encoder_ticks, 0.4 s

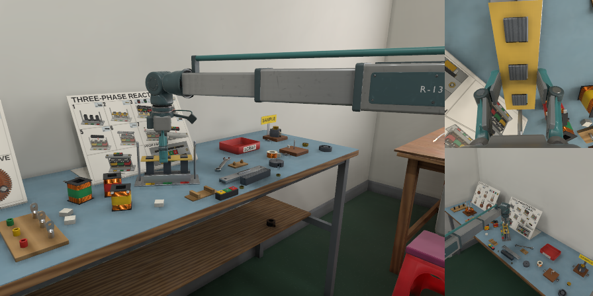R joints -15 88 205 210 -1 -88 -40, 898 221 87, 1 -1 -100, -82 57 -1, 51. Torso joints 655. Base. Camera 43 772 384, 70 -66 -26, -68 -73 1
1880,3049,205,210,2042,1051,1588,51,655,0,0,2048

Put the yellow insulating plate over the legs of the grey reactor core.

1880,3028,206,211,2042,1070,1586,38,655,0,0,2048
